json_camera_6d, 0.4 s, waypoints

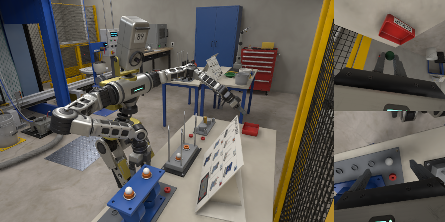R -116 283 964, 1 92 38, 45 -35 82, 108. L 508 7 1385, 73 67 15, 16 -38 91, 23. Base. Camera 696, -1 -92 -39
{"right": {"position": [-0.116, 0.283, 0.964], "rotation": [-0.893, -0.163, 0.421, 0.451, -0.347, 0.822], "gripper": 0.108}, "left": {"position": [0.508, 0.007, 1.385], "rotation": [-0.666, 0.639, 0.386, 0.161, -0.383, 0.910], "gripper": 0.023}, "base": [0.000, 0.000, 0.000]}

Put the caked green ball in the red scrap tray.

{"right": {"position": [-0.115, 0.283, 0.964], "rotation": [-0.892, -0.163, 0.421, 0.451, -0.348, 0.822], "gripper": 0.108}, "left": {"position": [0.569, 0.060, 1.423], "rotation": [-0.646, 0.645, 0.408, 0.192, -0.380, 0.905], "gripper": 0.017}, "base": [0.000, 0.000, 0.000]}
